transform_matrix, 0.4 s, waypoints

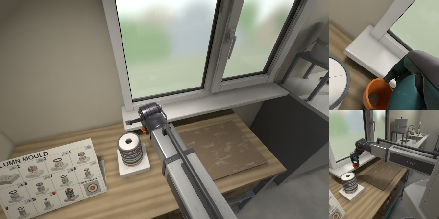R 490 508 265, 0 -2 -100, 80 60 -1, 27, tips 15 12 122, 15 77 123, 7 33 70, -8 28 64, -18 31 56. Base. Camera 30 206 883, 68 29 -68, 40 -92 0
matrix: -0.602 0.799 -0.002 0.490 0.798 0.602 -0.018 0.508 -0.014 -0.012 -1.000 0.265; gripper: 0.027; thumb: 0.015 0.012 0.122; index: 0.015 0.077 0.123; middle: 0.007 0.033 0.070; ring: -0.008 0.028 0.064; little: -0.018 0.031 0.056
base: 0.000 0.000 0.000

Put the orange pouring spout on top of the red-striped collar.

matrix: -0.787 0.617 -0.004 0.424 0.617 0.787 -0.014 0.570 -0.006 -0.013 -1.000 0.260; gripper: 0.013; thumb: 0.015 0.024 0.120; index: 0.016 0.064 0.122; ring: -0.009 0.029 0.063; little: -0.016 0.031 0.057
